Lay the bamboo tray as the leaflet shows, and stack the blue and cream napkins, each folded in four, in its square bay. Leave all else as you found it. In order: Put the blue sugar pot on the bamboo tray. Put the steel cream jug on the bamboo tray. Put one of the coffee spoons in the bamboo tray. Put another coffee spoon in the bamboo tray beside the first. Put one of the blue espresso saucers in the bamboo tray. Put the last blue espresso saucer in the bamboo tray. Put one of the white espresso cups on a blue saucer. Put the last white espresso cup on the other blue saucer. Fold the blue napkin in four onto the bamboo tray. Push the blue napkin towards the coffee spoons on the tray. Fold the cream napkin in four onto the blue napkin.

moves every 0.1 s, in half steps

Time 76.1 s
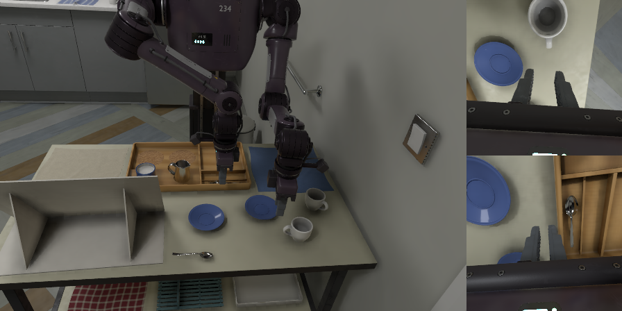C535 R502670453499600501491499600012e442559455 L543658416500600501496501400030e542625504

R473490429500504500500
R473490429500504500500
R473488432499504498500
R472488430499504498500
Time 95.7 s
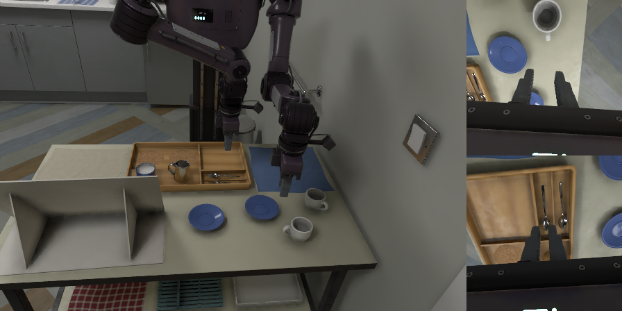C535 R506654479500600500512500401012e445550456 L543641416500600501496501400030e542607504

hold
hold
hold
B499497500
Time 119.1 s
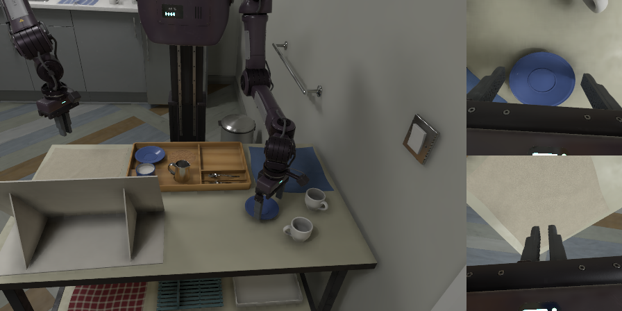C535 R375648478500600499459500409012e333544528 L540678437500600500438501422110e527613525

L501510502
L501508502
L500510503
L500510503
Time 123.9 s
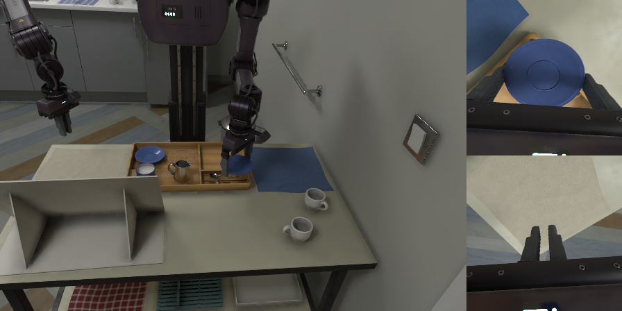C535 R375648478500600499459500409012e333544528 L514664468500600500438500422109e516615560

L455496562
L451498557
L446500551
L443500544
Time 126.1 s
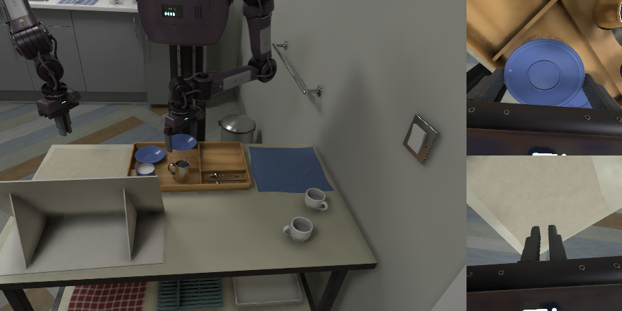C535 R375648478500600499459500409012e333544528 L464670504500600500438500422109e535613560

L501504502
L504508502
L504510502
L503510503
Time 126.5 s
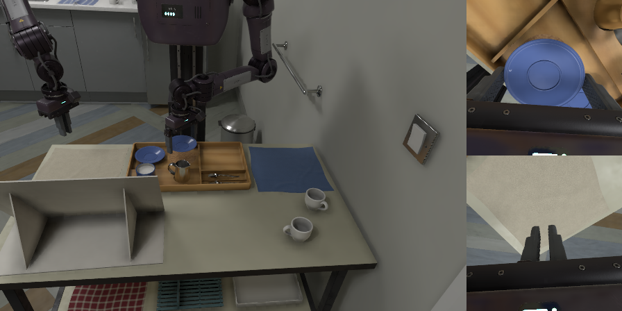C535 R375648478500600499459500409012e333544528 L464671504500600500438500422109e535613559

L503510503
L504510502
L504510502
L503510503
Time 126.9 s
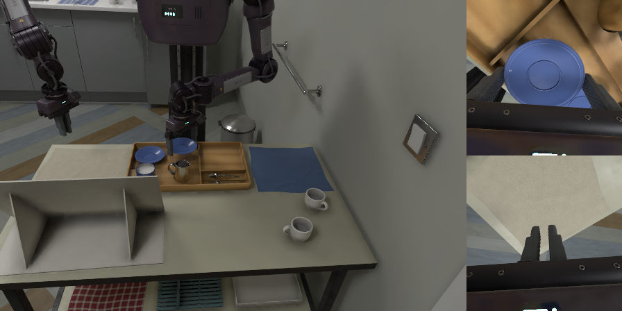C535 R375648478500600499459500409012e333544528 L465674504500600500438500422109e536613559

L501510502
L500508500
L500508500
L501508502
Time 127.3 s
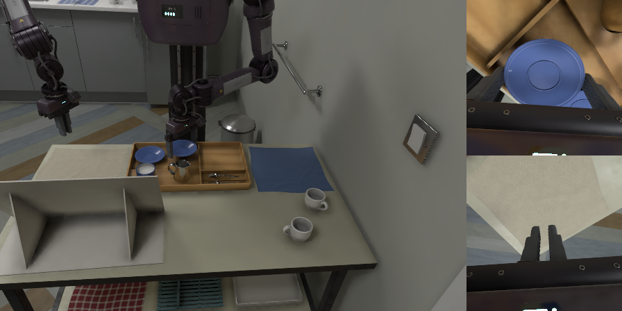C535 R375648478500600499459500409012e333544528 L464676504500600500438500422109e536613558

L503510503
L501510502
L501510502
L501508502
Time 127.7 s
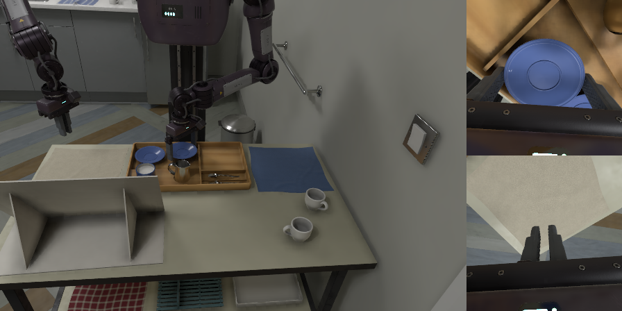C535 R375648478500600499459500409012e333544528 L464679504500600500438500422109e537614557

L503510503
L501510504
L500508503
L501506502
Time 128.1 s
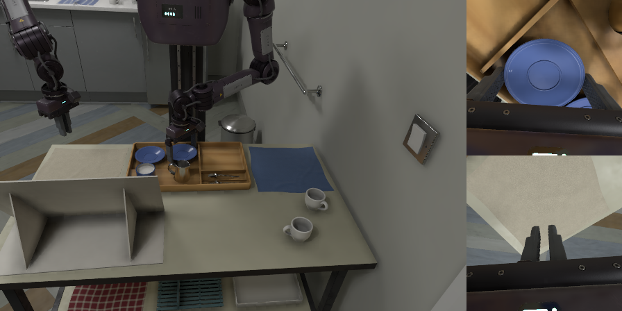C535 R375648478500600499459500409012e333544528 L464681505500600500438500422109e537614556

L501504502
L501502502
L501502502
L504502502
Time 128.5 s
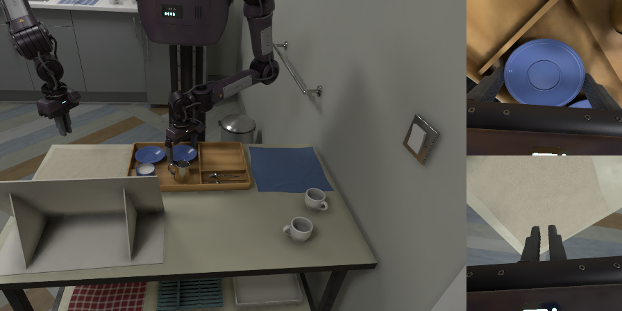C535 R375648478500600499459500409012e333544528 L464682504500600500438500422109e537614556

L503502500
L501504502
L501504502
L501498502
hold
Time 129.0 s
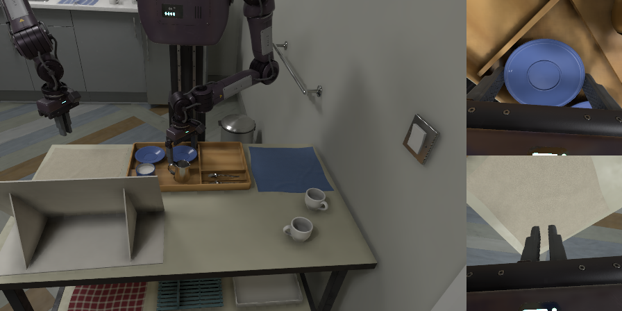C535 R375648478500600499459500409012e333544528 L465683504500600500438500422109e537614556

hold
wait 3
L501500502500500500514
hold
hold
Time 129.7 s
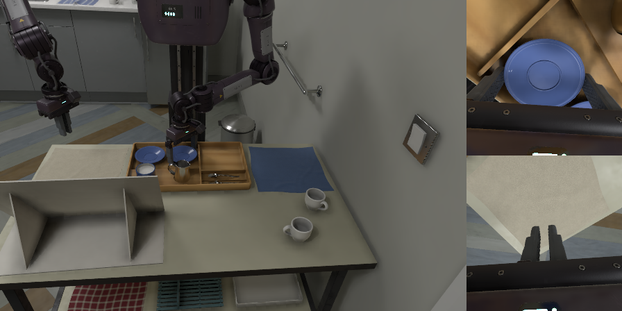C535 R375648478500600499459500409012e333544528 L464683504500600500438500422110e537614555

hold
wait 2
L500496503
L501492502
L501490502
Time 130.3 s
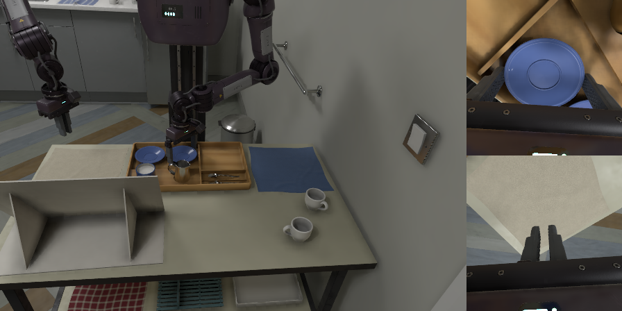C535 R375648478500600499459500409012e333544528 L464682504500600500438500422110e537614556

L501488502
L501484502
L501484502
L503484503
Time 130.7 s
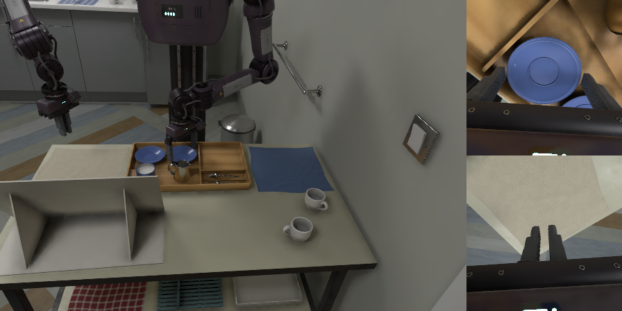C535 R375648478500600499459500409012e333544528 L464679504500600500438500422110e537614557

L503482503
L501472502
L503460500
L506452501
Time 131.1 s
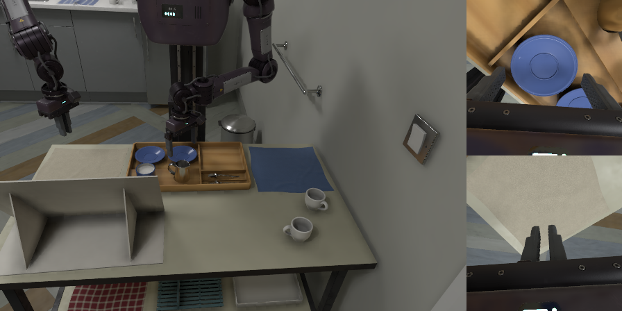C535 R375648478500600499459500409012e333544528 L465673504500600500438500422110e536613559

L508446501500498500500
L522450492500496500500
L537460483500494500500
L554476472500490500500
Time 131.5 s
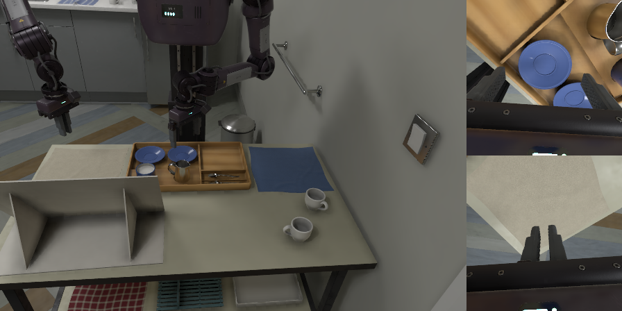C535 R375648478500600499459500409012e333544528 L468663503500600500439500420110e533613565

L569490462500488500500
L576496457500486500500
L574496455499486498500
L574498455499486498500
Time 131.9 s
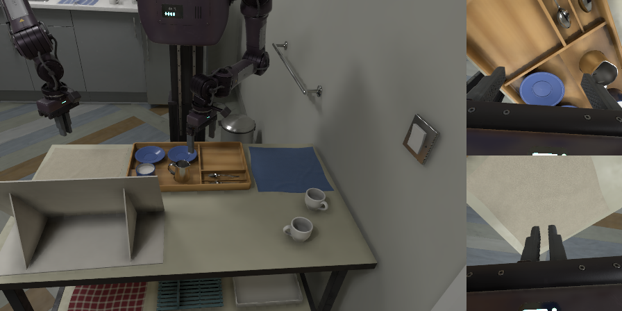C535 R375648478500600499459500409012e333544528 L485661492500600500449500414110e528611571

L576496454499486498500
L575496452500486500500
L574496448500486500500
L570496446499484498500
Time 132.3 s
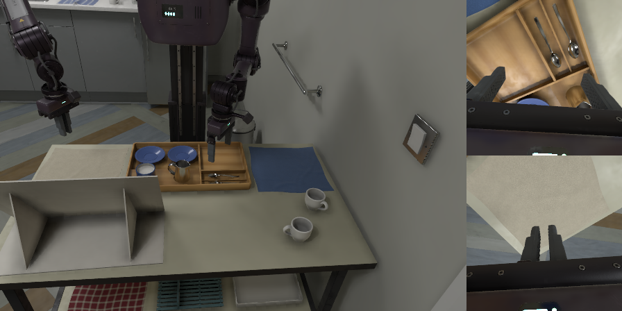C535 R375648478500600499459500409012e333544528 L501660481499600501458500409110e519613569

L566494442499484498500
L565496437499484498500
L562498434499484498500
L561498435500484500500
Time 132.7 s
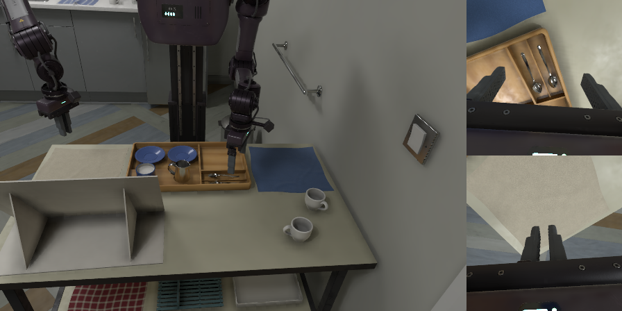C535 R375648478500600499459500409012e333544528 L515660467500600500470500405110e515615556

L561496438500484500500
L559496439499484498500
L560498441499486498500
L561496438497484500500
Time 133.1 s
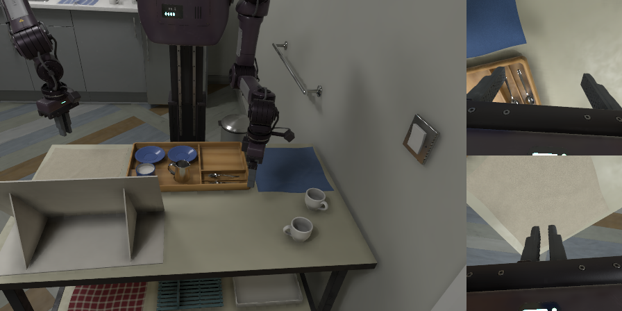C535 R375648478500600499459500409012e333544528 L529659453500600501482501402110e517616541

L561496435497484500500
L564496436500484500500
L562496437500484500500
L559496437499486498500
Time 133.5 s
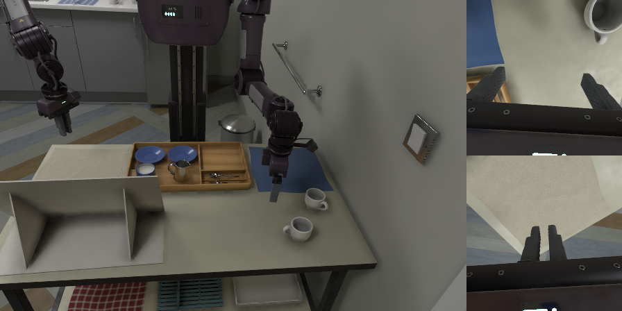C535 R375648478500600499459500409012e333544528 L542659438499600501494501400110e522613525

L559496439499486498500
L554502443497486500500
L549508450497488500500
L543512458500492500500
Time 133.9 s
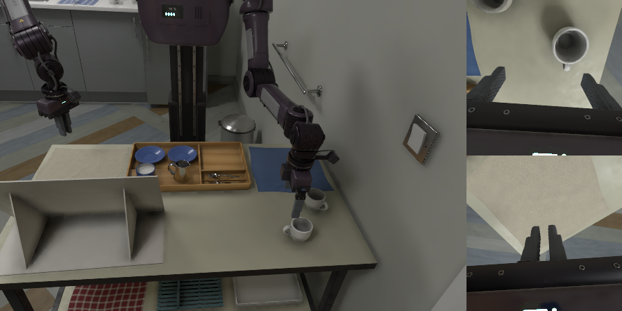C535 R375648478500600499459500409012e333544528 L554660424500600500504500400110e530608511

L535514461500494500500
L530514468499494498500
L525512477499494498500
L517506486
